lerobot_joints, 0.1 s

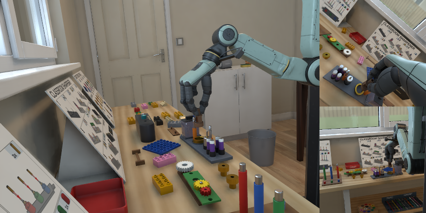R joints 25 -5 127 9 -86 -13, 488 -135 127, 0 0 -100, 99 -17 0, 3, tips 18 43 148, 31 69 150, 8 62 148, -13 51 70. Torso joints 624. Base. Camera 955 542 325, -42 -88 -21, -89 45 -9
{"j1.pos": 25.2, "j2.pos": -5.0, "j3.pos": 126.6, "j4.pos": 9.2, "j5.pos": -85.5, "j6.pos": -13.3, "grip.pos": 3, "thumb_x.pos": 18.3, "thumb_y.pos": 43.0, "thumb_z.pos": 148.4, "index_x.pos": 30.9, "index_y.pos": 68.7, "index_z.pos": 150.3, "middle_x.pos": 8.1, "middle_y.pos": 62.3, "middle_z.pos": 148.5, "ring_x.pos": -13.3, "ring_y.pos": 50.9, "ring_z.pos": 69.5, "t1.pos": 623.5, "forward.pos": 0.0, "left.pos": 0.0, "turn_left.pos": 0.0}

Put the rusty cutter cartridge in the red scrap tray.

{"j1.pos": 22.6, "j2.pos": -3.4, "j3.pos": 125.2, "j4.pos": 7.7, "j5.pos": -85.3, "j6.pos": -11.2, "grip.pos": 0, "thumb_x.pos": 20.1, "thumb_y.pos": 47.3, "thumb_z.pos": 147.2, "index_x.pos": 30.0, "index_y.pos": 64.1, "index_z.pos": 148.8, "middle_x.pos": 7.9, "middle_y.pos": 62.8, "middle_z.pos": 148.1, "ring_x.pos": -13.3, "ring_y.pos": 50.9, "ring_z.pos": 69.6, "t1.pos": 623.5, "forward.pos": 0.0, "left.pos": 0.0, "turn_left.pos": 0.0}
